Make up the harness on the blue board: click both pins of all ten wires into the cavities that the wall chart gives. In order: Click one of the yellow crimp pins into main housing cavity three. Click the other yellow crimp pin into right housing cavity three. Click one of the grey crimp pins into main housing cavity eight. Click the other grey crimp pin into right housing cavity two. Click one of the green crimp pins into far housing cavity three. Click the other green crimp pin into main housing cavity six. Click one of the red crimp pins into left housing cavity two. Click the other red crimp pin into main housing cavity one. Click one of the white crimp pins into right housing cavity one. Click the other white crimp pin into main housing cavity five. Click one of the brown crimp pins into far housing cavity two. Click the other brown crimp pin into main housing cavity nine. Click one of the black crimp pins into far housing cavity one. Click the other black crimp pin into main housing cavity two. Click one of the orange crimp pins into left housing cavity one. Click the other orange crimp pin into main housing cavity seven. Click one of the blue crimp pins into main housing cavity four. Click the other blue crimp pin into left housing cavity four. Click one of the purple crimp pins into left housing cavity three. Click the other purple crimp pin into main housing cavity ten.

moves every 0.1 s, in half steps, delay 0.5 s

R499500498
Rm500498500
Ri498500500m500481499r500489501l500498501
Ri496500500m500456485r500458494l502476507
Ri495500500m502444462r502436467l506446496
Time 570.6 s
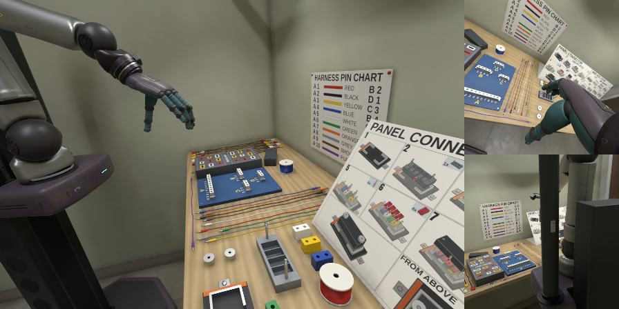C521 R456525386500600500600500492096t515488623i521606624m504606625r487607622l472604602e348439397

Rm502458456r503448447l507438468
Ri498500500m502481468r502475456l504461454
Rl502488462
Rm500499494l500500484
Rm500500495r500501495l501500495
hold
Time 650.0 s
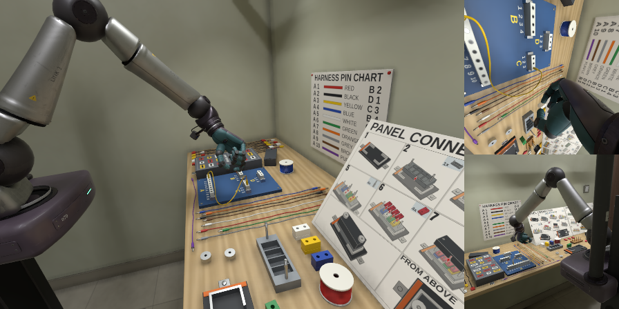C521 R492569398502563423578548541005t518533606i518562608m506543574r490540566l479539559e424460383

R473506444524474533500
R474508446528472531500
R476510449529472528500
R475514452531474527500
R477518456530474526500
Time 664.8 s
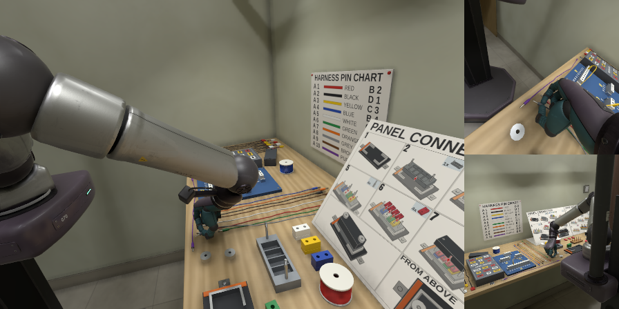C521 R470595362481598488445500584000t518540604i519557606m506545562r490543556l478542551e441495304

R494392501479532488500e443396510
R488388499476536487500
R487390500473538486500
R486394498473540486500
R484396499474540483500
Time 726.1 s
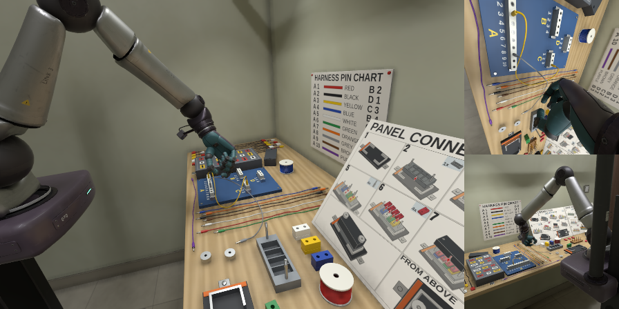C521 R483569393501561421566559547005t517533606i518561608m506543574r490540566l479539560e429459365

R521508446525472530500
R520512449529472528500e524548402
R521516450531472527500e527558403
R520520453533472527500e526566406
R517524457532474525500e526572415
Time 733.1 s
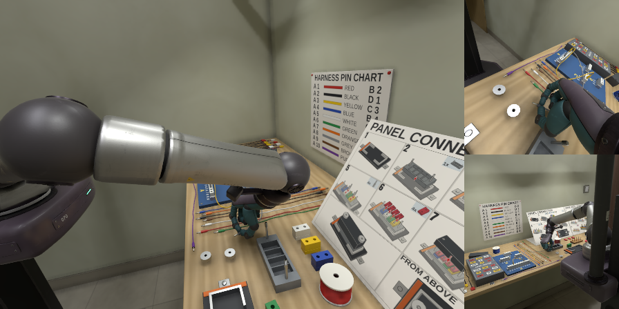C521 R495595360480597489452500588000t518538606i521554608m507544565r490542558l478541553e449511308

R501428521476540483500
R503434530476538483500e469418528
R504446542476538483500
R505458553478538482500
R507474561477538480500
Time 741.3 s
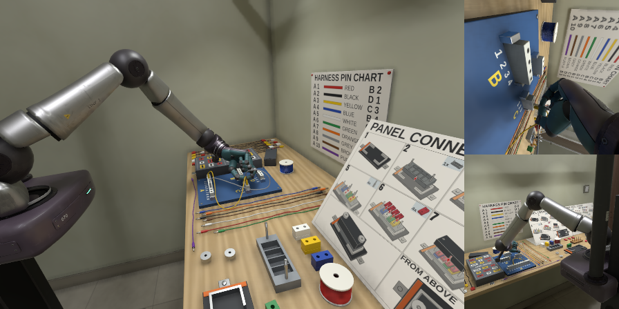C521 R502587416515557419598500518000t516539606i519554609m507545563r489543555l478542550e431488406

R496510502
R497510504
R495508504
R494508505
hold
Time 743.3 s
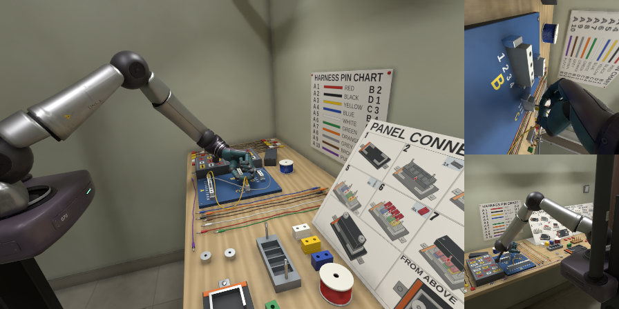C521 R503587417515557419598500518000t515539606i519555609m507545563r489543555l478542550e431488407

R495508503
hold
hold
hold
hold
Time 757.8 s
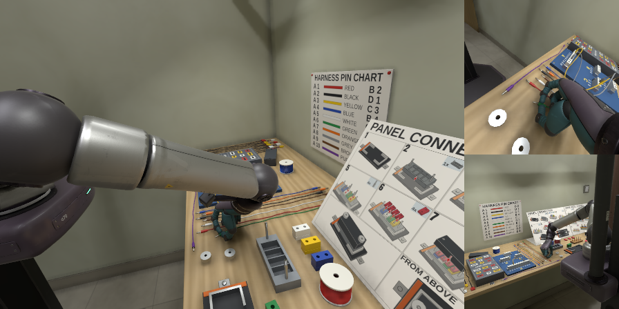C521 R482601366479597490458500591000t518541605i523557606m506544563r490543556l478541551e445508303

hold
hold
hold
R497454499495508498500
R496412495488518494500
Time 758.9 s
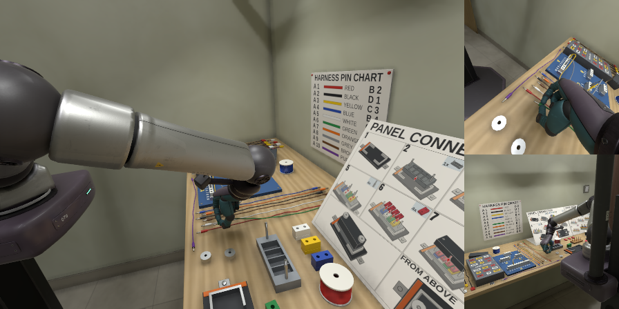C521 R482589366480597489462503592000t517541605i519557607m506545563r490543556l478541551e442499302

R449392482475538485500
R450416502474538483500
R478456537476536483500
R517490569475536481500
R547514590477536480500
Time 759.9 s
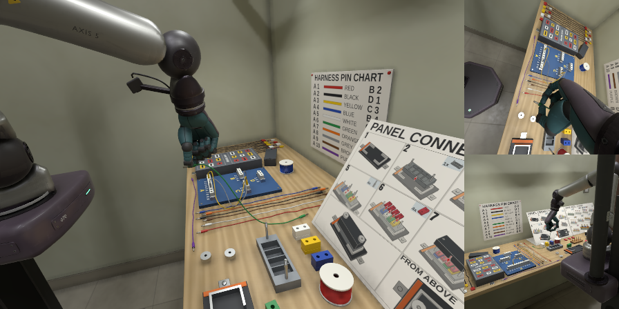C521 R473547362488593465516537592000t517541605i520557607m506545563r490543556l478541551e408454314

R559524587478532468500e547516604
R556524586480532467500
R555524584480530467500
R555522583481530465500
R554522581480528463500
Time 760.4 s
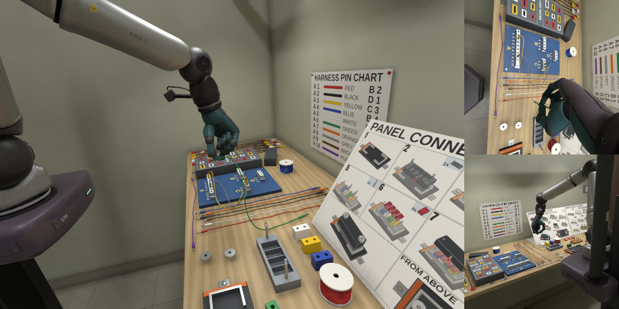C521 R486552381492588453545546577000t517541605i520557607m506545563r490543556l478541551e419452335

R553522579480528463500
R553522579480526463500
R552522577480526463500
R550526574481524460500
R546530569481524460500
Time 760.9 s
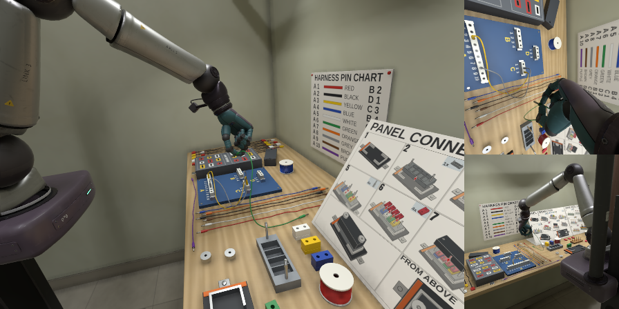C521 R498557398498581442570543557000t517541605i520557607m506545563r490543556l478541551e428457356

R541542563480522458500
R535554554480520458500e514604604
R526572541483518459500e512610596
R517582527485516463500e508610582
R510586517490510474500e508600563
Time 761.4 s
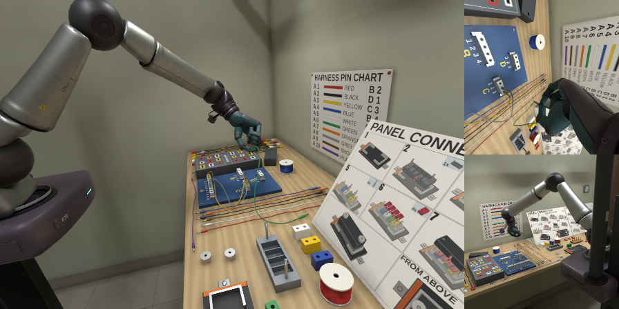C521 R509561415505572431588529537000t517541605i520557607m506545563r490543556l478541551e433468380

R508578512
R504554505
R501528502499500498500
hold
hold
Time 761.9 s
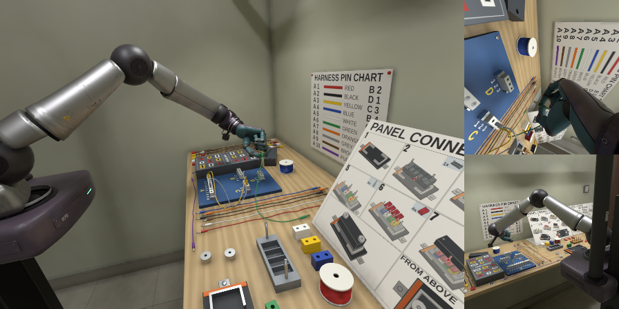C521 R517572425513561422598506520000t517541605i520557607m506545563r490543556l478541551e436488401

hold
Rt501516489
hold
R498498496
hold
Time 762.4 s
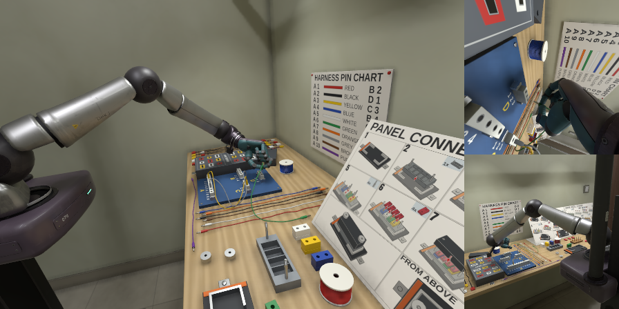C521 R518583427515558420598500518000t517541605i520557607m506545563r490543556l478541551e437499406

R500496496
hold
R498498496
hold
hold
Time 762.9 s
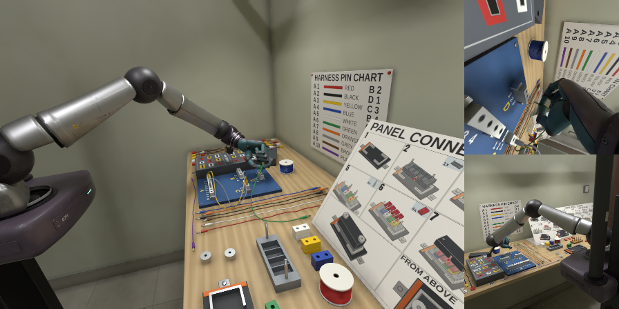C521 R518583427515558420598500518000t516541605i520557607m506545563r490543556l478541551e437499406

hold
hold
hold
hold
hold
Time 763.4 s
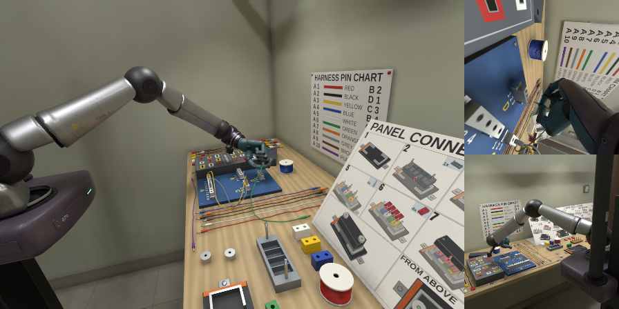C521 R518583427515558420598500518000t516541605i520557607m506545563r490543556l478541551e437499406

hold
hold
R501506497
R503516496
R502520499
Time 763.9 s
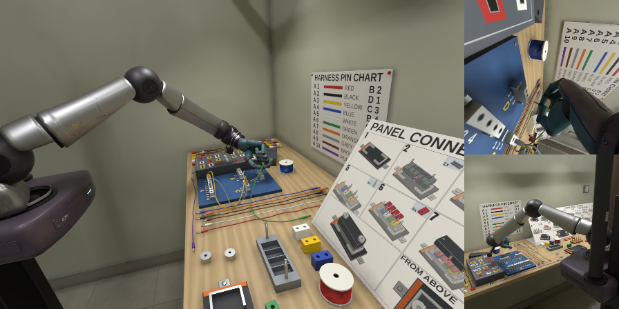C521 R518583427515558420598500518000t516541605i520557607m506545563r490543556l478541551e437499406

R500518500
R496512502
R495506503
R492504506
R490504507
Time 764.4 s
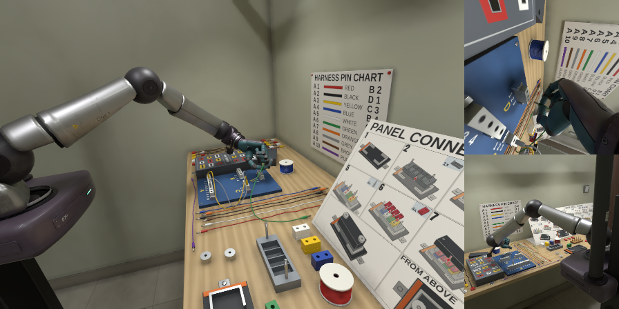C521 R518584427515558420598500518000t516541605i520557607m506545563r490543556l478541551e437499406

hold
hold
R494500505
R491502509
R490504511
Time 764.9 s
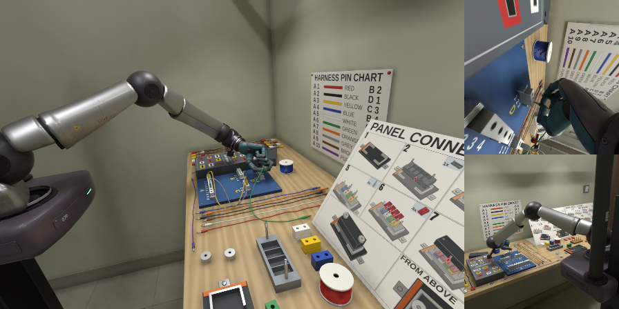C521 R518587427515557420598500518000t515541605i520557607m506545563r490543556l478541551e437502407

R492504511
R491506509
R489506510
R490506507
R489506505
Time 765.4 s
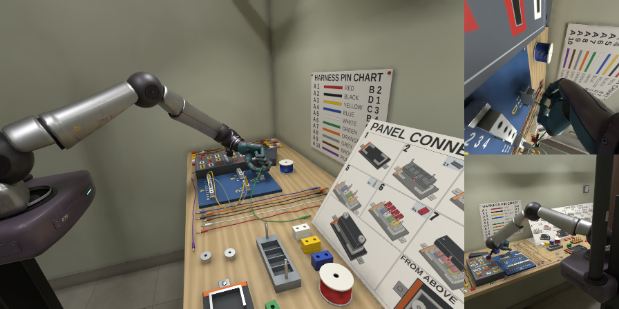C521 R517587429515557419598500518000t515542605i519558607m506545563r490543556l478541551e437502408

R489506501t505513491i503482488
R491504495
R494504492t506515491
R498504492
R501504493
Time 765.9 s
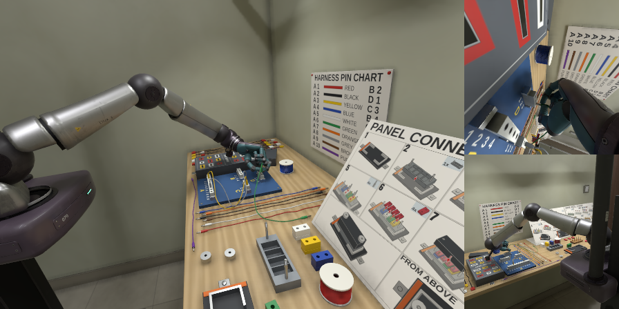C521 R516588430515557419598500518000t514543604i519559608m506545563r490543556l478541551e436503409

R502506495
R499504498
R495504498t505516489i504484491
hold
hold
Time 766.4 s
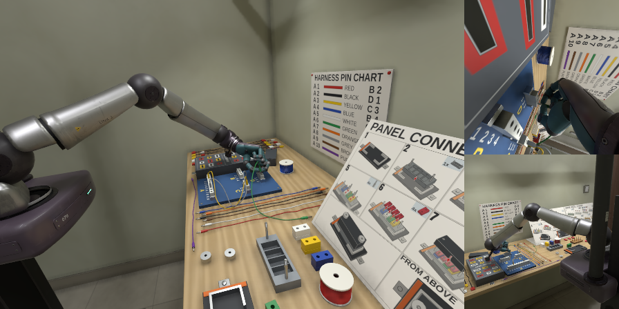C521 R516588431515558420598500518000t515543604i518559608m506545563r490543556l478541551e436503409

hold
hold
hold
hold
hold
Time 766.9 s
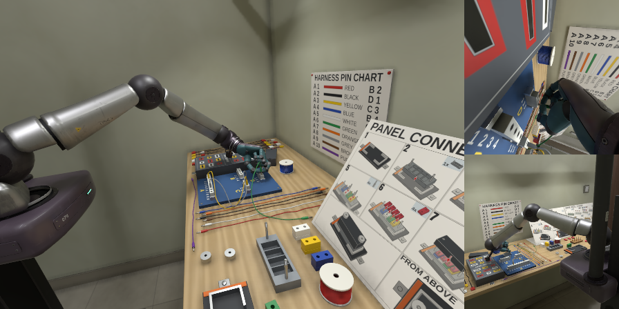C521 R516589430515558420598500518000t516543605i518558607m506545563r490543556l478541551e436504409

hold
hold
hold
hold
hold
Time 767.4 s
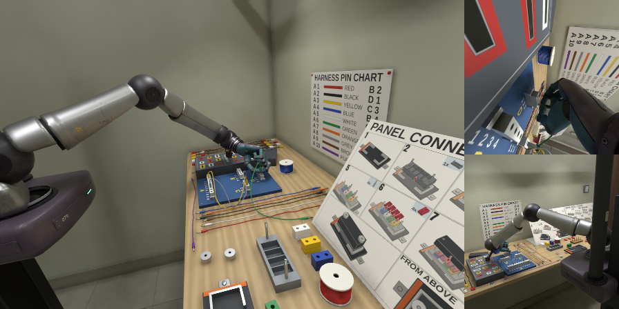C521 R516589430515558420598500518000t517543605i518558607m506545563r490543556l478541551e436504409

hold
hold
hold
hold
hold
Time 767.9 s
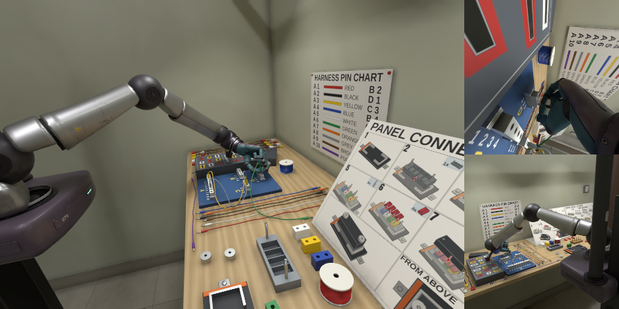C521 R516589430515558420598500518000t517543605i518558607m506545563r490543556l478541551e436504409

hold
Rt503515488
hold
hold
R497500499
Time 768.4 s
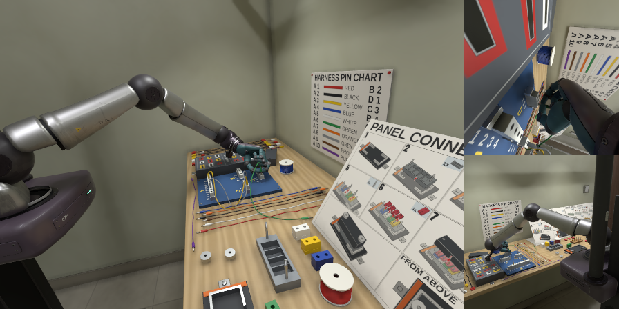C521 R516589430515558420598500518000t517543605i518558607m506545563r490543556l478541551e436504409

R499498498
R500498500
R501498502
R498498501t502514489i504483489
hold
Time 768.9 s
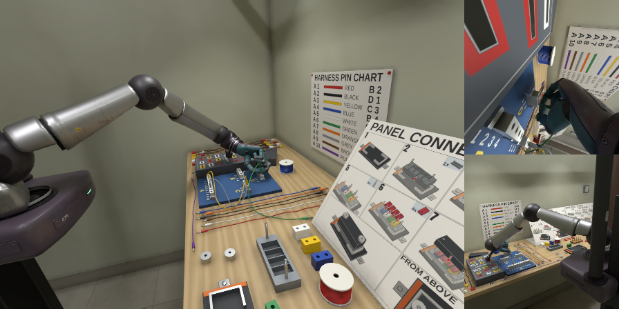C521 R516589430515558420598500518000t517544605i518558608m506545563r490543556l478541551e436504409

R495500498
R496500495
hold
R498500496
R499502498
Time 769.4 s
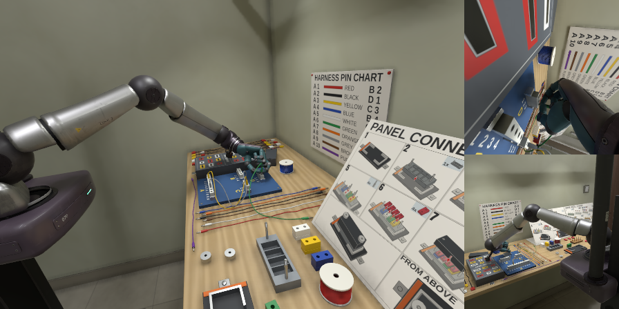C521 R516589430515557419598500518000t517544605i518558608m506545563r490543556l478541551e436504409

R498502501
hold
R496500500
hold
hold
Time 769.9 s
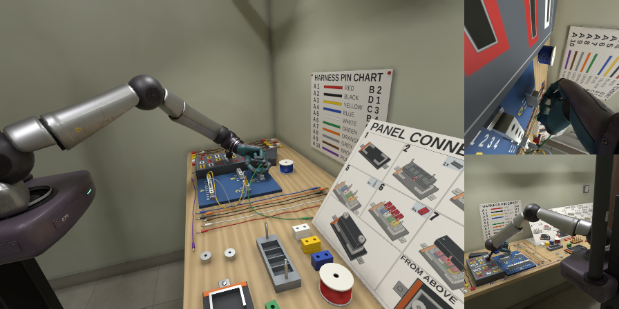C521 R516589430515558420598500518000t516544605i518558608m506545563r490543556l478541551e436504409

hold
R496502500
Rt503510493i503487492
Rt501504498i501495498
Rt500499500i500501500
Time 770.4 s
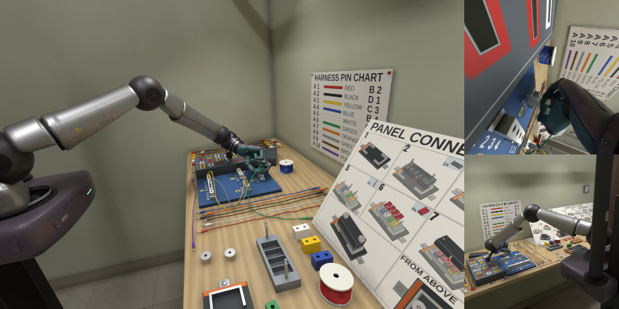C521 R516590430515558420598500518000t515544605i518558608m506545563r490543556l478541551e436504409

R497502499t500497500i500503500
Rt500494500i499505500
Rt501491501i499506500m500499505r500498504l500500503
Rt501492501m500498507r500499504l500499503
Rt501495501i499504500m500498507r500498507l501498506
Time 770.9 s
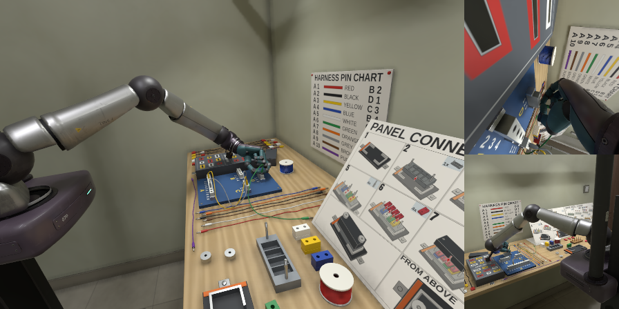C521 R516590430515558420598500518000t515544605i518558608m506545563r490543556l478541551e436505409

Rt501497501m500500506
R503494496i500503501m500500505r500500503l500500503
R507486497i500498500r500500502l500500502
R510478498i500496500r500500502l500500502
R510478498
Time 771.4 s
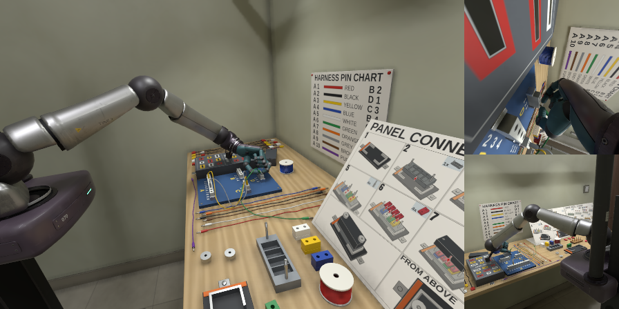C521 R516590431515558420598500518002t516536605i518562607m506544567r490542559l478541553e436505409

Rr500500502
R503490496i500499500
Ri500499500
Rt500504500i500495500
R499498498
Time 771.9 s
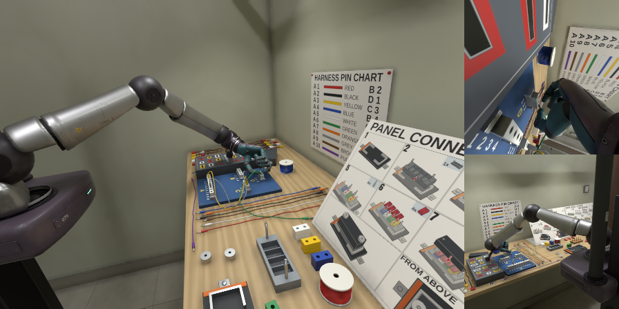C521 R517589430515558420598500518005t517533606i518563608m506543574r490541564l478539558e437504409

Ri500495500
Rt500502500i500495500
Ri500495500
Rt500502500i501495500
Rt500502500
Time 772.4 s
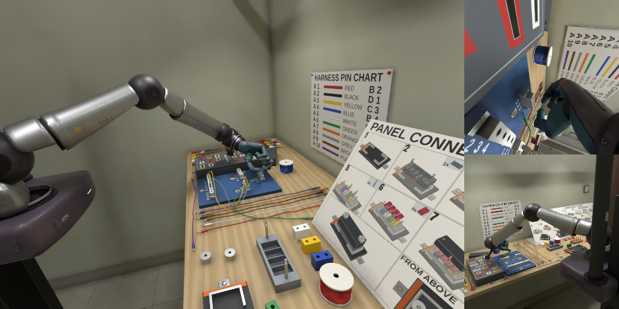C521 R518587430515558420598500518003t517534606i518560608m506543574r490541566l478539559e437504409

Rt500504500
Rt500504500i500499499
Rt500501499i500498498
R497500499t501502498i501496498m500500497r500500497l501500498
hold
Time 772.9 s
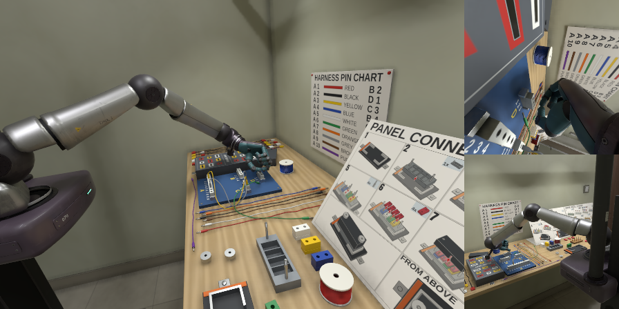C521 R518587430515558420598500518000t517538607i519553608m506543574r490541566l478539559e437504409

Ri500497499m500500497r500500497l501500497
Rm500500497r500500497
R497500499t500502499l500501498
R495500498r500501498
Rm500500499
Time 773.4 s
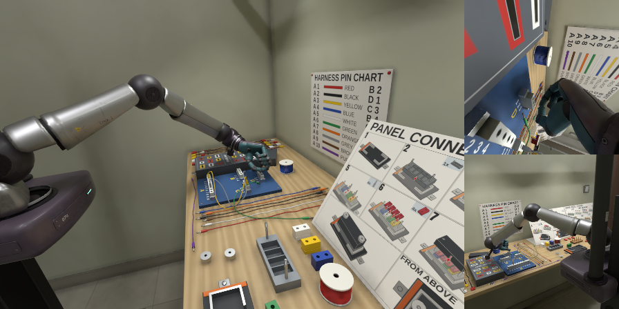C521 R518587430515558420598500518000t517540607i519552608m506543574r490541566l478539559e437504409

R496500495
R500500496
Ri500499499
R499500498
hold
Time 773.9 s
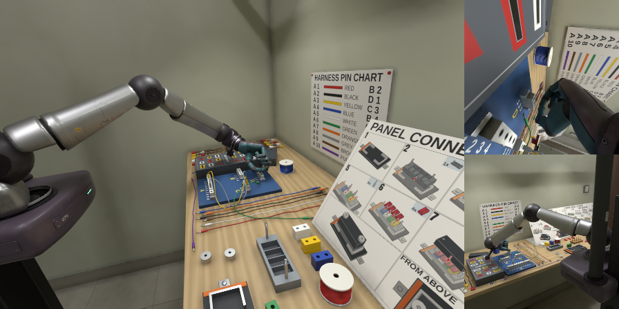C521 R518587431515558420598500518000t517539606i519551608m507543569r490541561l479540555e437504409

hold
hold
hold
hold
hold
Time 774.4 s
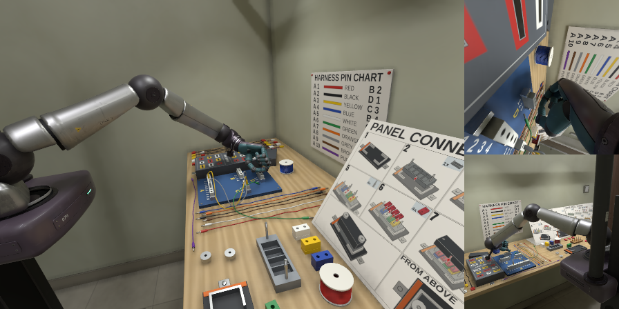C521 R518588430515558420598500518000t517539606i519551608m507544569r490541561l479540555e437504409

hold
R498490492511508499500t500500499i500500499
R496482486521518501500t500497500i500504500m500500502r500500502l500500501
R496480482529528502500t500494500i499509500m500499504r500498503l500500502e519478469
R495484480532532502500t500493500i499510500r500499505
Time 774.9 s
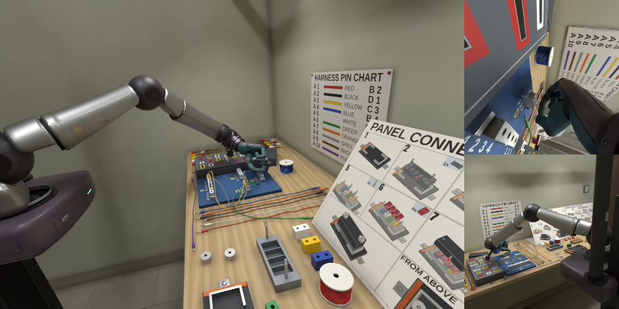C521 R518588430515558420598500518000t517540606i519551608m507544569r490541561l479540555e437504409

R495490480532534502500m500500503r500499503l500500502
R494492478529536502500
R494496478529538502500m500501502r500500501
R494500478528538502500l500499501
R494500478527540501500
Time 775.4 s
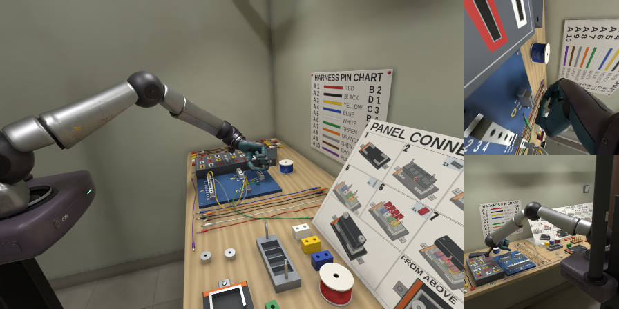C521 R517586429508564424599499510000t517537606i519555608m507543570r490541563l479540556e438501407

R494502478525540501500t500501500i500499500
R495500480522542500500l501499501
R495500480521542501500
R494502478519544502500
R492502479516544501500
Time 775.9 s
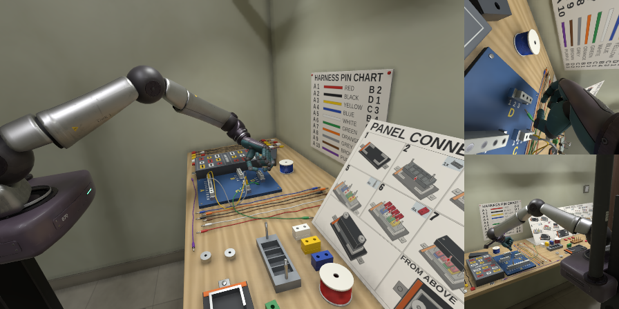C521 R516586426490580440599501485006t517532606i518562608m507543574r490540566l478540558e442499401

R494502478516546501500
R493502481513542500500
R496500486509530500500
hold
hold
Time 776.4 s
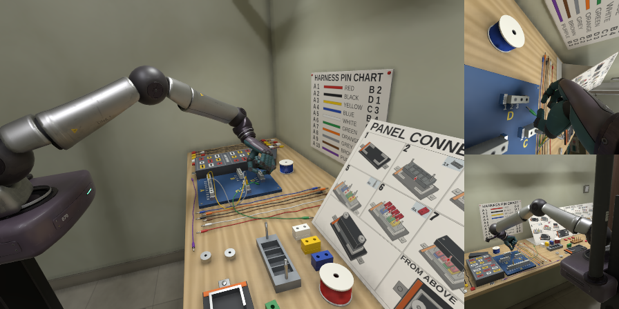C521 R514587423476587457591506460005t517533606i518561608m507544574r490540566l479539560e445500396

R496500497500502500500
hold
R498498496
R496506497498502501500
R492520497496504500500
